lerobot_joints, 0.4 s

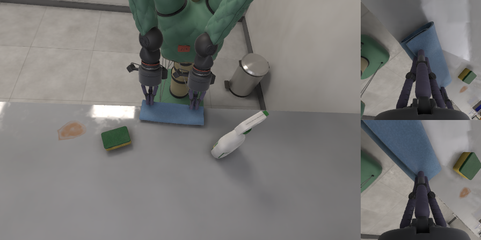R joints 1 8 41 97 -71 20 -27, 551 -203 941, 42 -3 -91, 91 -6 42, 5. L joints -24 25 37 87 -65 28 164, 564 -25 941, 42 -3 -91, 91 -7 42, 12. Torso joints 243. Camera 947 -163 1626, -42 10 -90, 2 99 11
{"right_j1.pos": 1.4, "right_j2.pos": 8.0, "right_j3.pos": 40.7, "right_j4.pos": 97.4, "right_j5.pos": -70.8, "right_j6.pos": 20.3, "right_j7.pos": -26.9, "right_grip.pos": 5, "left_j1.pos": -23.9, "left_j2.pos": 25.5, "left_j3.pos": 37.0, "left_j4.pos": 87.5, "left_j5.pos": -65.1, "left_j6.pos": 28.3, "left_j7.pos": 163.6, "left_grip.pos": 12, "t1.pos": 243.2}

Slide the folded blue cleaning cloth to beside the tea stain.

{"right_j1.pos": 1.4, "right_j2.pos": 7.5, "right_j3.pos": 41.8, "right_j4.pos": 97.2, "right_j5.pos": -72.1, "right_j6.pos": 20.1, "right_j7.pos": -25.5, "right_grip.pos": 23, "left_j1.pos": -24.0, "left_j2.pos": 25.0, "left_j3.pos": 38.0, "left_j4.pos": 87.5, "left_j5.pos": -66.4, "left_j6.pos": 28.1, "left_j7.pos": 165.1, "left_grip.pos": 22, "t1.pos": 243.3}
